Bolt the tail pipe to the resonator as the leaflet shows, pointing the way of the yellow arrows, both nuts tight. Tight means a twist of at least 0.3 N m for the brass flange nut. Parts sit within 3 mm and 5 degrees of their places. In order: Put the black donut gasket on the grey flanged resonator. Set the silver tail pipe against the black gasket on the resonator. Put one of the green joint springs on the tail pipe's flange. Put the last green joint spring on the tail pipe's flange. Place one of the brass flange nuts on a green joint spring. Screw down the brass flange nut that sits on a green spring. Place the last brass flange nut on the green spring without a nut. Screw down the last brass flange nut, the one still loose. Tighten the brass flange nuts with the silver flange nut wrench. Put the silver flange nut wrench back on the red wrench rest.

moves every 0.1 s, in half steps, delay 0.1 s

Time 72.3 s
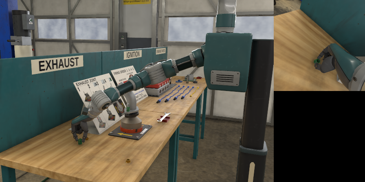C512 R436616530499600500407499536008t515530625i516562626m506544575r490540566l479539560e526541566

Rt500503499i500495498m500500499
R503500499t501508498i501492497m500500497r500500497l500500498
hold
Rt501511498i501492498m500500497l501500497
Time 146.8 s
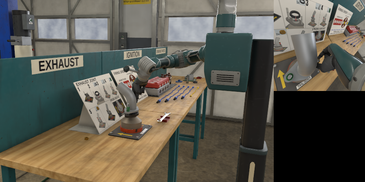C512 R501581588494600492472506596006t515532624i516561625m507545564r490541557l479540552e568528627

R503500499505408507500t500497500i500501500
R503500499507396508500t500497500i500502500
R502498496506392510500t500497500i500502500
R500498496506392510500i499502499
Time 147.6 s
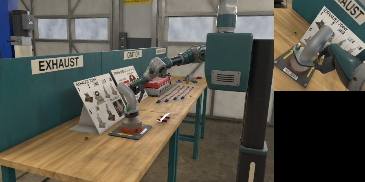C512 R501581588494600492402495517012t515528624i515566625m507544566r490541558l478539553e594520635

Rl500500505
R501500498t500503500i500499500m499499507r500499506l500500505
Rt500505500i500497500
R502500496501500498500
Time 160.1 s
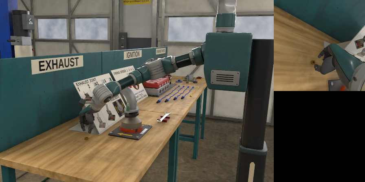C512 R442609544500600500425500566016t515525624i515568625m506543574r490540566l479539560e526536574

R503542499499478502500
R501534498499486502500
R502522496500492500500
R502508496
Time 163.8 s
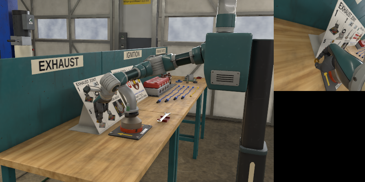C512 R458594545499600500459500591005t515532624i516559625m506545563r490542556l479541551e527533581

R566426499501566498500e481432492
R564430502501568498500e485428494
R563432504499568497500e489426499
R563436508499566497500e494424503
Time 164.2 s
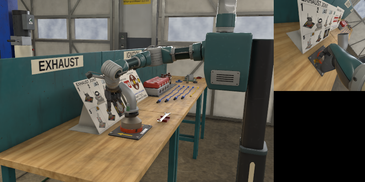C512 R471580546498600500503500600005t515532624i516559625m506545563r490543556l478542551e525521581

R561440512499566497500
R560448520499566497500
R555458529499566497500e511438522
R549474544499568497500e520430531
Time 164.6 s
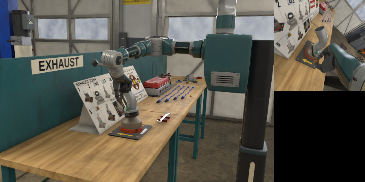C512 R483568549499600500547501588005t515532624i516559625m506545563r490543556l478542551e525507584

R543490556499566497500e524440535
R534512563499562497500e526460536
R526528561498554499500e523486537
R515540540500534500500e512512524
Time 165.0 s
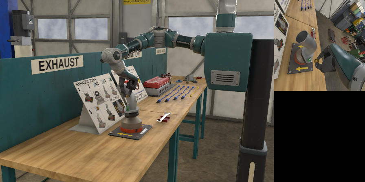C512 R491568561500600500580500560005t515532624i516559625m506545563r490543556l478542551e530495591

R508542515500514500500e500526509
R503528499t502510497i501492498e495518497
hold
R502500496500500500500
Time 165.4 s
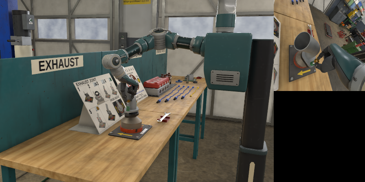C512 R492575565500600500586500551005t515532624i516560625m506545563r490543556l478542551e531498595

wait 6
R502500496
hold
hold
R500504496496500498500
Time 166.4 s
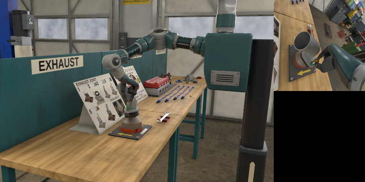C512 R492575565500600500586500551005t516533624i515560626m506545563r490543556l478542551e531498595

R498508495492500498500t501508498i502490497
R497506496492500498500
hold
R502498496
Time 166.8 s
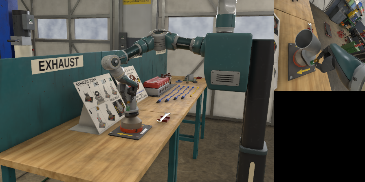C512 R492576564501600496586501551005t516532624i516560626m506545563r490543556l478542551e531499595

hold
hold
hold
hold
R502504496503500499500
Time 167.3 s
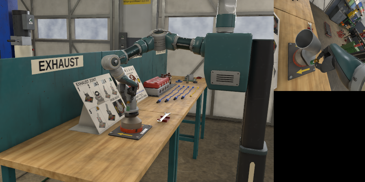C512 R492576564501600495586501551005t516532624i516560626m506545563r490543556l478542551e531499595

R502508496
R500510496
R501510498501500498500
R501510498
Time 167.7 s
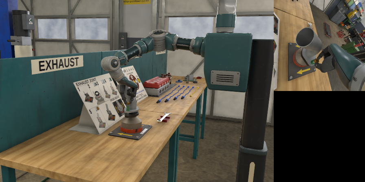C512 R492578564502600497586500551005t516532624i516560626m506545563r490543556l478542551e531500594

R501510498
R501510498
R501510498
hold
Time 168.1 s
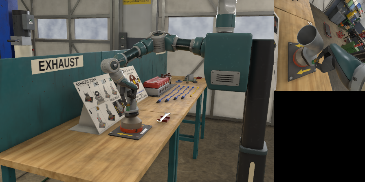C512 R492579564502600497586500551005t516532624i516560626m506545563r490543556l478542551e530502594

R502498496
hold
hold
hold
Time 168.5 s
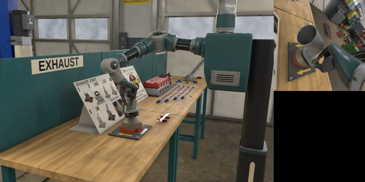C512 R492579564502600497586500551005t516532624i516560625m506545563r490543556l478542551e530502594

hold
R501500498
R501500498500518500500
R502500496501554498500
R502500496501586498500
R502500496502598496500
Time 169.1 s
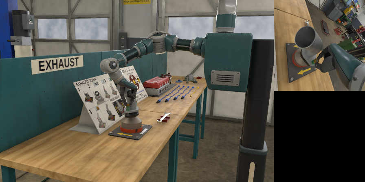C512 R492579564502600497593499537005t515532624i516559625m506545563r490543556l478542551e530503595

R504500497502600496500
R504500497502600496500
R504500497501582498500
R504500497501544498500
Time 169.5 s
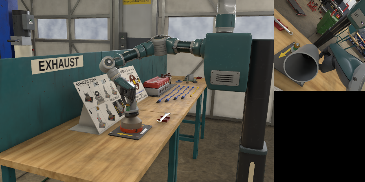C512 R491580564502600497595497469006t514531624i516559625m506545563r490543556l478542551e535507601

R504500497500514500500
Rt504510497i500493497
hold
Rt503508498i500494498
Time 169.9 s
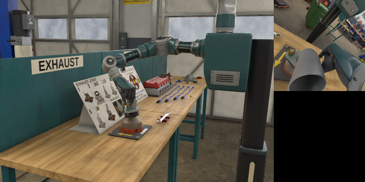C512 R491580564502600497587497451006t514531624i516558625m506545563r490543556l478542551e537508605

R504500497500496500500t501503500i501498500
R504498497500490500500t499500500i501500500
R502500496504460497500t500499500i501501500e477496467
R500500496506426497500t500499500i500502500
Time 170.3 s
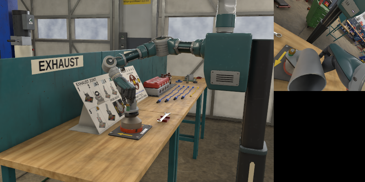C512 R492579564502600496588497453007t513530624i516559625m506545563r490543556l478542551e537508604

R500500491509406496500t501498500i500503500
R500500491511402497500t500497500i499504500
R502498492512400499500e472474449
R503498495511406501500i499504500m500499503r500498502l500499502
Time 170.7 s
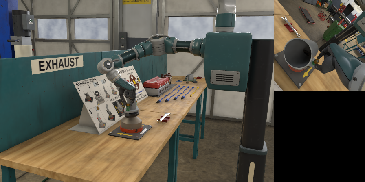C512 R492580564504600503600495508011t514527625i516562625m506545563r490543556l478542551e530505594

R502498496506436501500t501501500m500500504r500499504l500499503
R501500498504472500500m500497506r500498507l501498506
R501500498m500499507l500499504
Rm500500505r500500504l500500503
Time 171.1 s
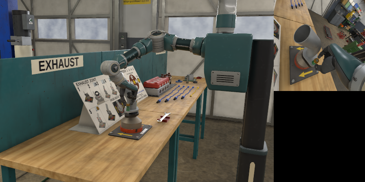C512 R492580564501600509586495551013t514527624i516566625m506544566r490542560l478541554e528501589

Rt501500500m500501504r500500502l500500502
R501500498t501506500i500496500m500501504r500499503l501499503
R500500500
R499502502499520502500
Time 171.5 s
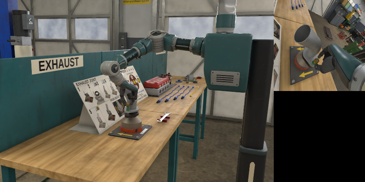C512 R492580564501599510586494551013t515527624i516566625m507543572r490541564l478540557e528501589

R500502500499562506500t500503499i500498499
R501500498502596510500t501513496i501488496m500500498r500500499l500500499
R501500498502610510500t503523491i504478491m500500497r500500497l500500497
R501500498501612512500t505530487i505471487l501500497
